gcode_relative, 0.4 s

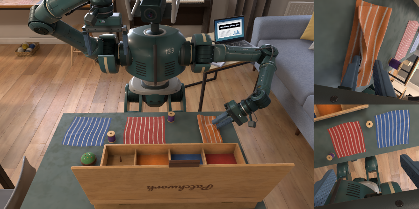R 312 -163 392, 0 0 -100, 0 -100 0, 110. L 298 268 34, 0 -76 -65, 0 -65 76, 23. Base. Camera 1060 -9 746, -79 1 -62, 2 100 0

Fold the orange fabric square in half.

T2 G91 G1 X0.1 Y18.7 Z21.1 A3.7 B-0.1 C0.0 S23.5
